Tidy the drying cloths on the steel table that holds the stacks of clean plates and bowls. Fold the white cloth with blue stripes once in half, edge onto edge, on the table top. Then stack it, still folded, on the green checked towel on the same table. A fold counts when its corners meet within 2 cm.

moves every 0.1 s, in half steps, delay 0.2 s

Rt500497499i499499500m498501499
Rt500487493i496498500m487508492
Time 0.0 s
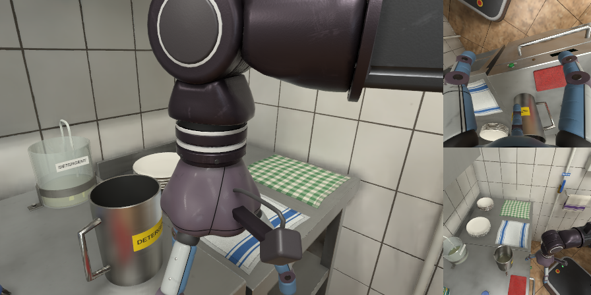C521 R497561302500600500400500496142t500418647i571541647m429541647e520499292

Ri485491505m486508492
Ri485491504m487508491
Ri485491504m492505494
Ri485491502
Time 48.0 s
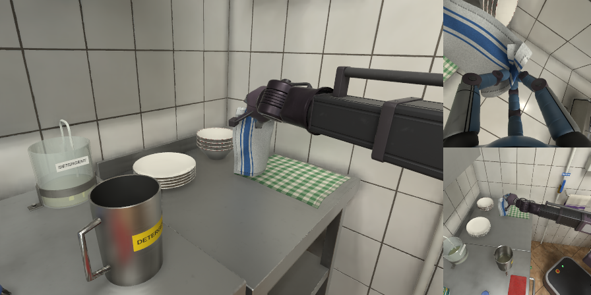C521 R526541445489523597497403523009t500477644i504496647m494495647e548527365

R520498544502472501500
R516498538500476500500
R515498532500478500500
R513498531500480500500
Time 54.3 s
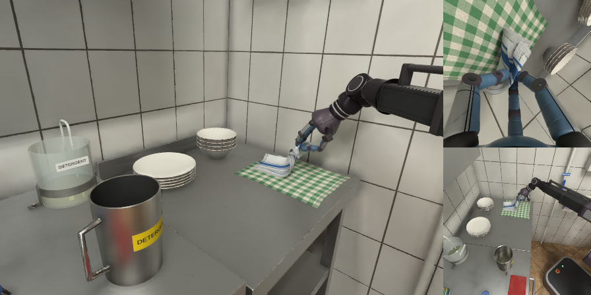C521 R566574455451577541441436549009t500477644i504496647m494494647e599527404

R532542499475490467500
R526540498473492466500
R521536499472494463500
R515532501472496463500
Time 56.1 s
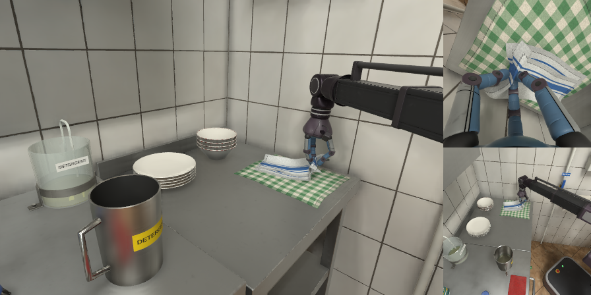C521 R577588453498600502417497555009t500477644i504496647m494494647e583527428

R491486504525504535500
R489480503527504539500
R488474505527504539500
R488468505529504540500
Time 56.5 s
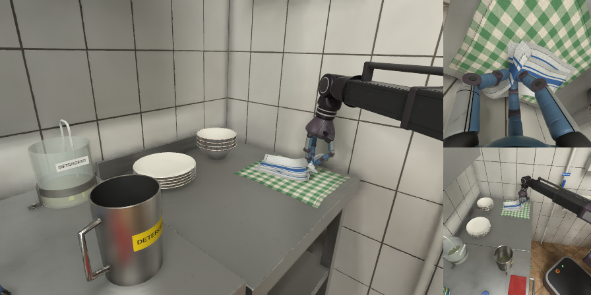C521 R575587454485598511419481555009t500477644i504496647m494494647e588527424

R490462506529504540500
R488456505527504539500
R483452507526504536500
R476450512527504534500
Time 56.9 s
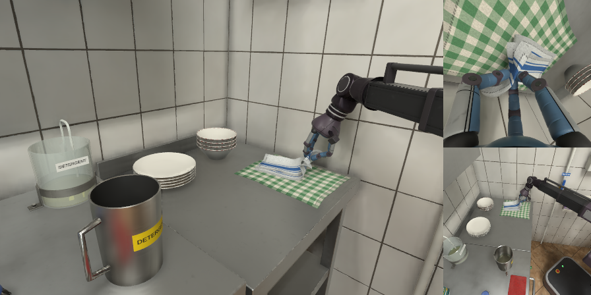C521 R573582455463589526427455552009t500477644i504496647m494494647e597527415

R470448514526506532500
R469446516526506532500
R469442516525508531500
R468438517526508532500
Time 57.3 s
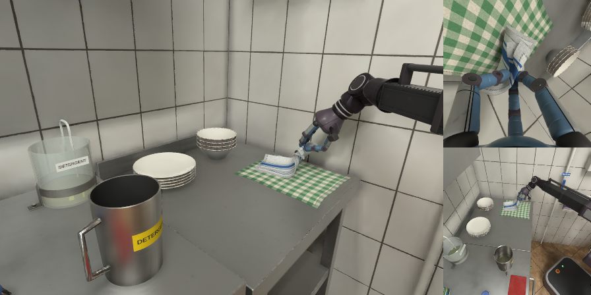C521 R567572458447574541441432545009t500477644i504496647m494495647e602527408

R462434525526508532500
R453428534528506533500
R447424542528506533500
R445422546528506533500
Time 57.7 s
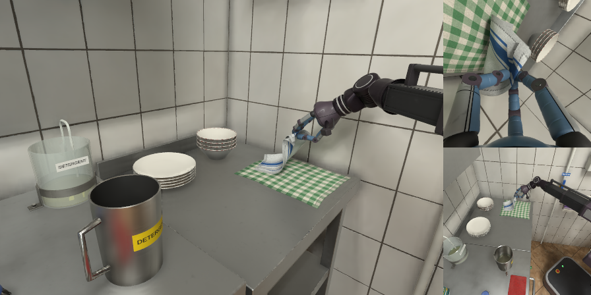C521 R561561462437556553457417536009t500477644i504496647m494495647e602527404

R447424549527506530500
R451430551524504528500
R454434555523504525500
R457440552522504523500
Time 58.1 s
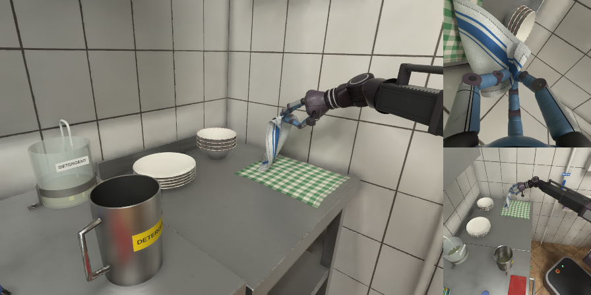C521 R553550469431538561472407525008t500477644i504496647m494495647e599527406

R469456538
R483474520509502509500
hold
hold
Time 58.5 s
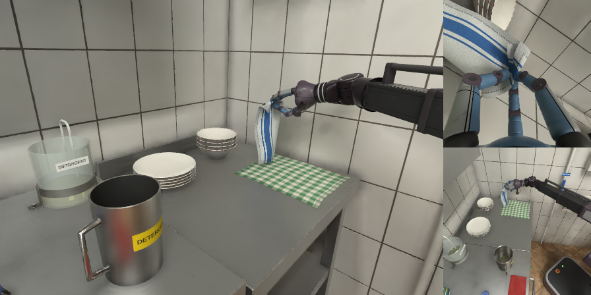C521 R546541477428523566483403515008t500477644i504496647m494495647e593527412

hold
hold
hold
hold
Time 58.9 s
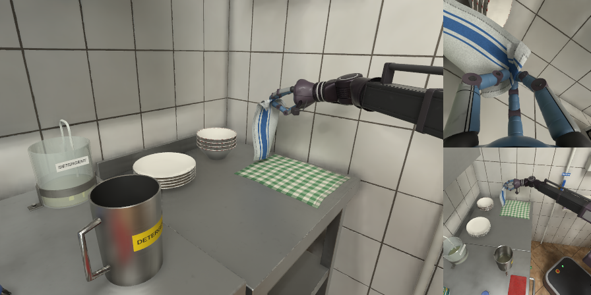C521 R546540477428522566484402515008t500477644i504496647m494495647e593527412

hold
hold
hold
hold
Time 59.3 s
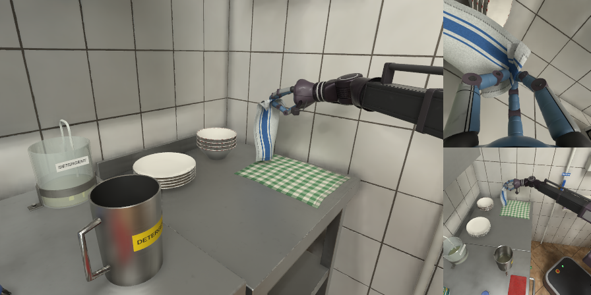C521 R546540477428521566484402515008t500477644i504496647m494495647e593527412

hold
hold
hold
hold
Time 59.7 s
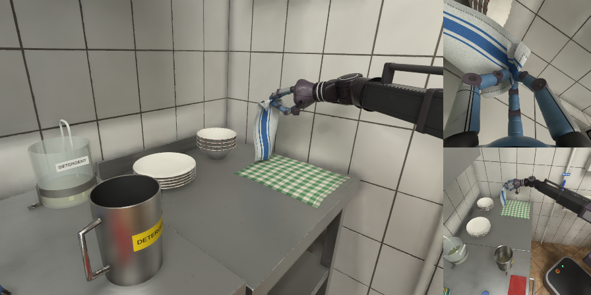C521 R546540477428522566484402515008t500477644i504496647m494495647e593527412

hold
hold
hold
hold
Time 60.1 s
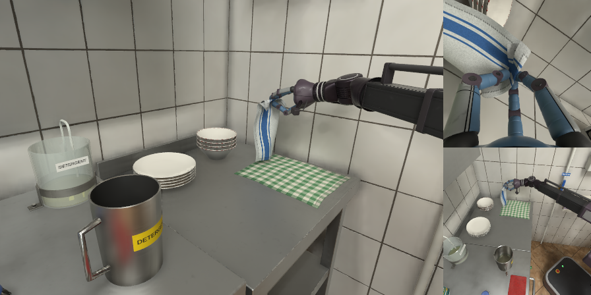C521 R546540477428522566484402515008t500477644i504496647m494495647e593527412

hold
R502522496493500492500
R503542490486498484500
R507548474482498482500
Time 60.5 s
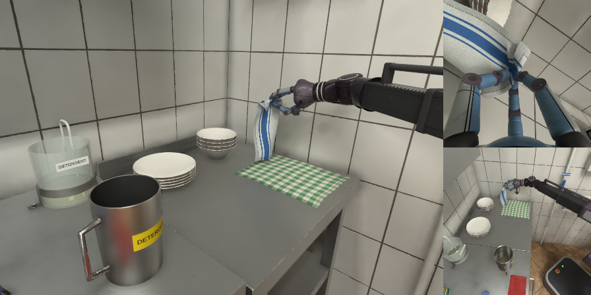C521 R546540477428522566484402515008t500477644i504496647m494495647e593527412

R509542460485500485500
R512536446487500486500
R512532441489500487500
R512532441489500487500
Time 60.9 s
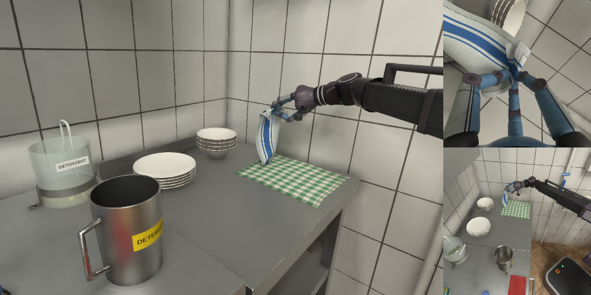C521 R547547473431534564475406523008t500477644i504496647m494495647e593527410

R512532443489500487500
R512532443489500487500
R512534441487500486500
R520546436482500482500
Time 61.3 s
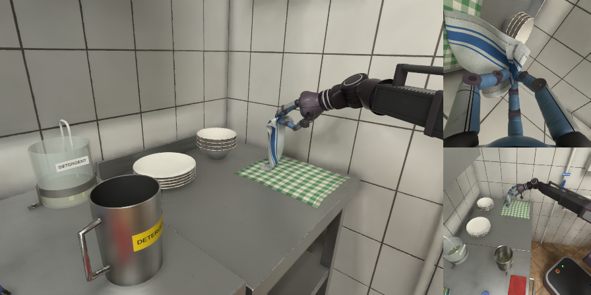C521 R549553463433542561468409528009t500477644i504496647m494495647e594527402

R528554433478500477500
R524546449481500481500
hold
hold
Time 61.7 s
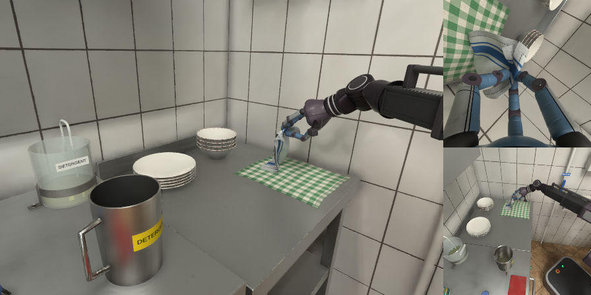C521 R553560452438555557459416537009t500477644i504496647m494494647e594527394

hold
hold
hold
hold
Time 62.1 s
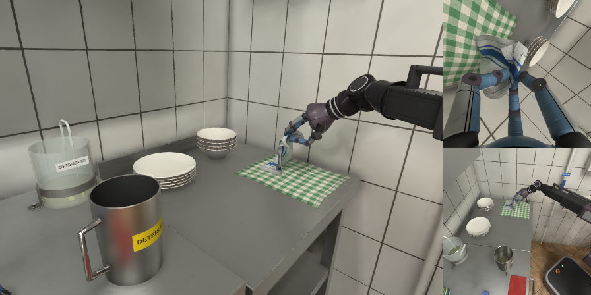C521 R554563450440559555457419540009t500477644i504496647m494494647e594527392

hold
R519514498495500493500
R539530495487502486500
R555542494481502481500
R559546495480500478500
R558550496477500475500
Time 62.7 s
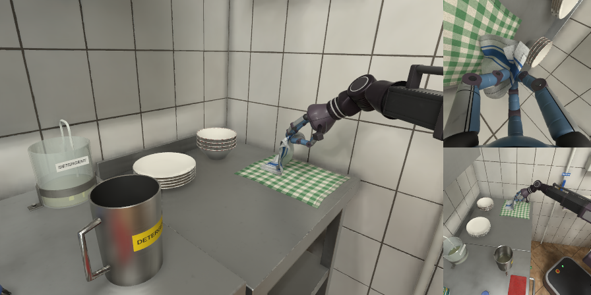C521 R556565450442562553454422542009t500477644i504496647m494494647e595527393

R556552495474500471500
R555554497471500469500
R553550498471498469500
R543548500469498468500
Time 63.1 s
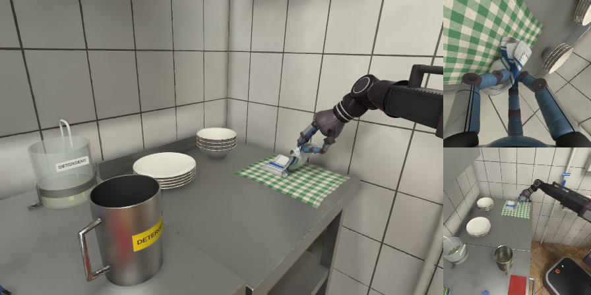C521 R566573449452575545444434551009t500477644i504496647m494494647e599527397

R530542502469498468500
R521538504469500468500
R516532504469500468500
R516528504470500467500
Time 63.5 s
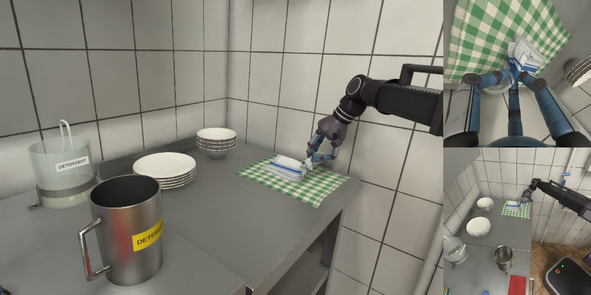C521 R574581449466589531434454559009t500477644i504496647m494494647e598527405

R514522503470498467500
R514516503470500467500
R514510503473500470500
R510506503480500478500
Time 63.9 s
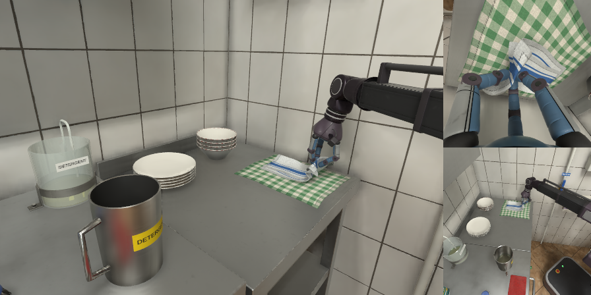C521 R577587449484598515427478565009t500477644i504496647m494494647e591527415

hold
hold
hold
hold
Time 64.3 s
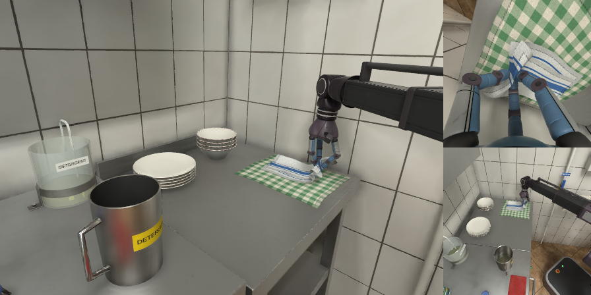C521 R580588449498600503425496566009t500477644i504496647m494494647e585527423

R498498504510500512500
R495494504520500522500
R493488505529502531500
R490480506532502534500
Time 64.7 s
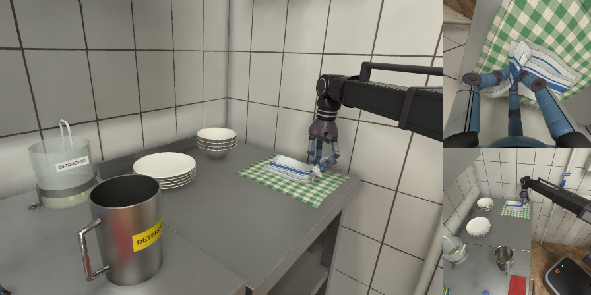C521 R579588449495600504425493566009t500477644i504496647m494494647e586527423

R491474509534502535500
R493468510534502535500
R491462509534502535500
R489456508532502534500
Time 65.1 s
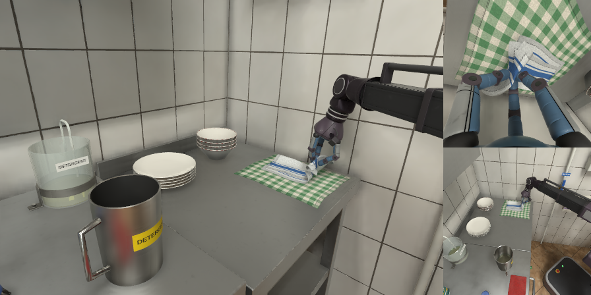C521 R577584451474594524431465563009t500477644i504496647m494494647e596527412

R486454513531502532500
R480450517529500531500
R476448521529500531500
R475444523527500530500
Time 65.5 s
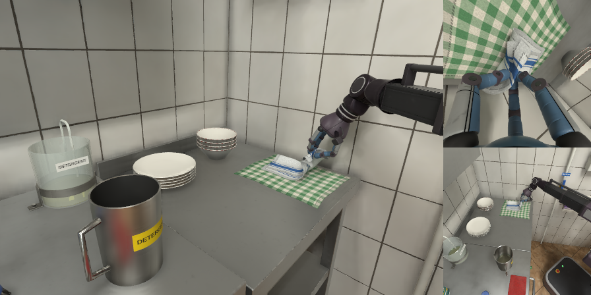C521 R575578453459583538439444556008t500477644i504496647m494495647e601527406

R475442523528500528500
R472438524528500528500
R464434531530500529500
R456430538531500532500
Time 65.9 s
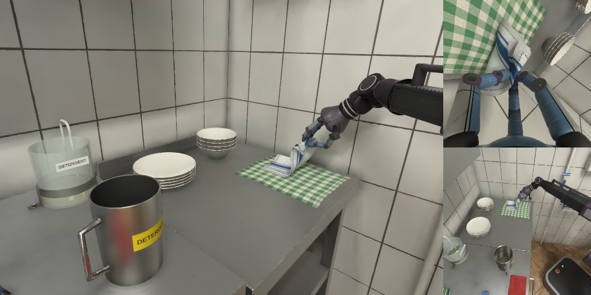C521 R569567457445566551451425545008t500477644i504496647m494495647e605526401

R448426543531500532500
R443422545531500532500
R442414542532500534500
R448412531532500534500
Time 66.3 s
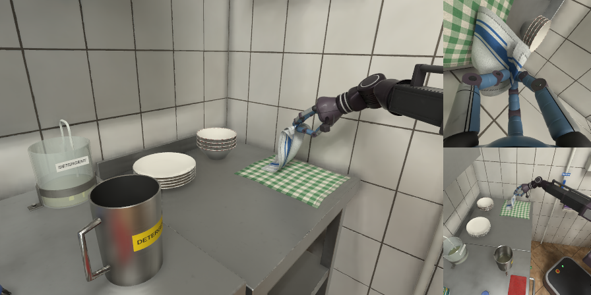C521 R561555464435546560466411531008t500477644i504496647m494495647e603527402

R472422501528500528500
R504440466520500522500
R534462434513500514500
R555480416
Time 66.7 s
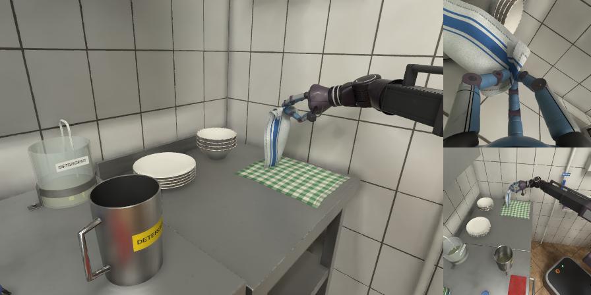C521 R554543467429526565481403518008t500477644i504496647m494495647e600527403

R564492407
R567496404
R568498403
R568500403
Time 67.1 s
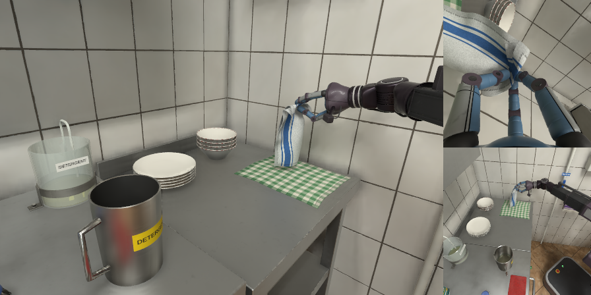C521 R563539454428520566485402514008t500477644i504496647m494495647e608527390

R567500404
R565500405
R561502412498500499500
R553504424
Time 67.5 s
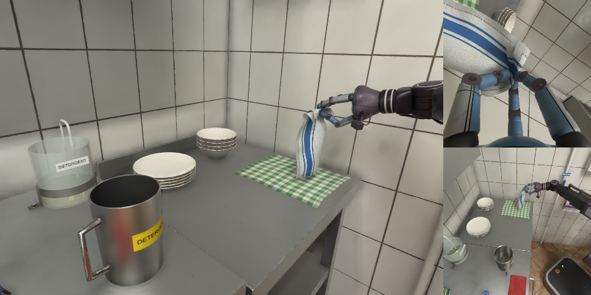C521 R576539436428520566485402514008t500477644i504496647m494495647e620527370

R536504451
R519502476
hold
hold
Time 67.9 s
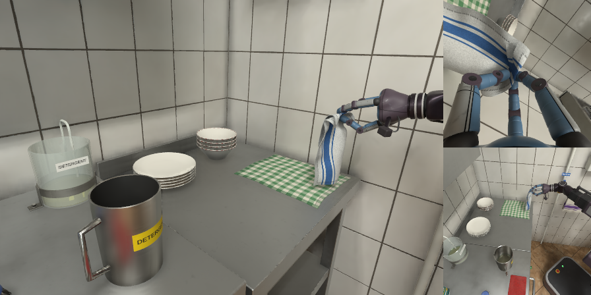C521 R584540426428521566485402514008t500477644i504496647m494495647e626527361

hold
hold
hold
hold
